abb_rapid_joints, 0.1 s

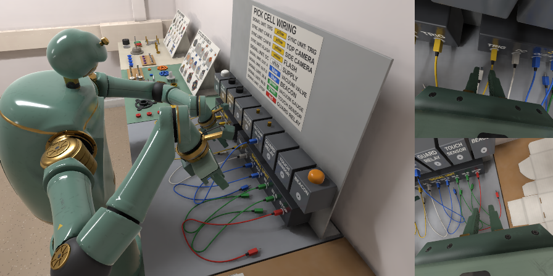R joints 118 84 -73 126 128 -114 79, 455 -378 257, 50 0 -87, 0 -100 0, 22. L joints 84 12 -73 92 79 -111 104, 605 8 65, 50 -4 -86, -6 -100 0, 22. Torso joints 227. Camera 281 -844 742, 23 78 -58, 96 -29 0
T_ROB_R: MoveAbsJ [118.3,84.3,-73.0,126.4,127.7,-113.5,79.3], vmax, fine, tool0;
T_ROB_R: g_MoveTo 21.7;
T_ROB_L: MoveAbsJ [84.1,12.3,-73.3,91.6,79.1,-111.2,103.7], vmax, fine, tool0;
T_ROB_L: g_MoveTo 21.7;
Set_torso [227.4];

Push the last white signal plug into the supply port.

T_ROB_R: MoveAbsJ [118.3,84.2,-73.0,126.4,127.7,-113.6,79.4], vmax, fine, tool0;
T_ROB_L: MoveAbsJ [83.6,13.1,-73.4,92.9,79.6,-111.3,103.3], vmax, fine, tool0;
